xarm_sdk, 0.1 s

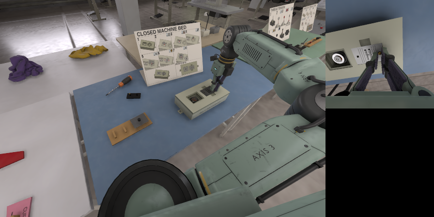R 640 -397 78, 1 0 -100, 14 -99 0, 8. Base. Head -13 51. Camera 230 -18 492, 62 -15 -77, -23 -97 0
arm.set_servo_cartesian([639.5, -396.7, 78.2, 179.9, -0.3, 8.0])
arm.set_gripper_position(55)
base.move(0.0, 0.0, 0.0)
head.move(-13.5, 50.7)

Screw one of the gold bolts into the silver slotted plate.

arm.set_servo_cartesian([639.2, -396.8, 78.2, 180.0, 0.0, 8.0])
arm.set_gripper_position(0)
base.move(0.1, 0.2, 0.0)
head.move(-13.4, 50.7)
